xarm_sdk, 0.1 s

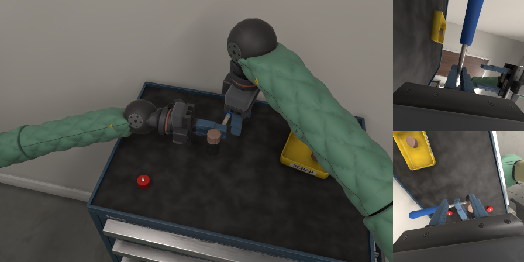R 712 -284 205, 0 0 -100, -100 9 0, 50. L 732 -235 123, 14 -99 0, 0 0 100, 10. Camera 177 -386 817, 59 23 -77, 36 -93 0
right.set_servo_cartesian([712.0, -283.5, 205.0, -179.8, -0.2, -95.0])
right.set_gripper_position(389)
left.set_servo_cartesian([731.7, -235.0, 123.4, 90.1, -0.1, 8.1])
left.set_gripper_position(78)

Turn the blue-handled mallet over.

right.set_servo_cartesian([692.1, -249.3, 204.9, -180.0, 0.0, -95.0])
left.set_servo_cartesian([731.5, -235.1, 124.7, 89.9, -0.7, 8.1])
left.set_gripper_position(0)
